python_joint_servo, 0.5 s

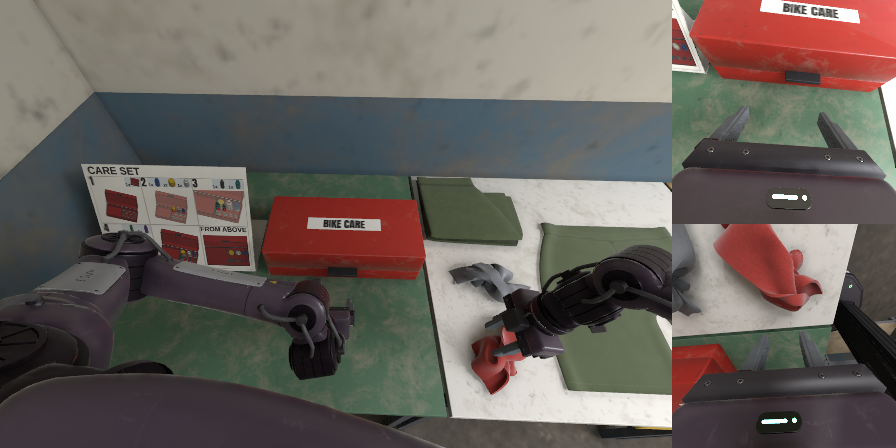R joints 83 61 -109 105 -59 3 27, 407 -238 133, -7 24 -97, -96 -26 0, 44. L joints 43 39 -91 119 -66 -91 -12, 379 127 122, 68 18 -71, 26 -97 1, 100. Torso joints 854. Base. Head 17 52. Camera 127 21 758, 59 18 -79, 30 -96 0
right.servo_j([1.444, 1.072, -1.908, 1.840, -1.034, 0.053, 0.469])
right.gripper.move(0.044)
left.servo_j([0.749, 0.676, -1.584, 2.077, -1.159, -1.594, -0.202])
left.gripper.move(0.100)
torso.move(0.854)
base.move(0.000, 0.000, 0.000)
head.move(0.300, 0.902)

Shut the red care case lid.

finish()
